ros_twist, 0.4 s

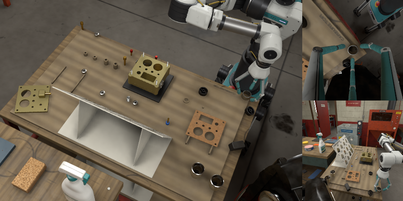R 441 48 44, 0 0 -100, -43 90 0, 57, tips 0 -35 199, 30 18 199, -30 17 199. Base. Camera 1451 65 1250, -51 -24 -83, -51 86 7

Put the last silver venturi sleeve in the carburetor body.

twist: {linear: {x: 0.000, y: 0.000, z: -0.015}, angular: {x: 0.00, y: 0.00, z: 0.00}}
gripper: {position: 0.048}
thumb: {thumb_x: 0.000, thumb_y: 0.001, thumb_z: 0.000}
index: {index_x: -0.001, index_y: -0.002, index_z: 0.000}
middle: {middle_x: 0.001, middle_y: -0.002, middle_z: 0.000}
cmd_vel: {linear: {x: 0.000, y: 0.000}, angular: {z: 0.000}}
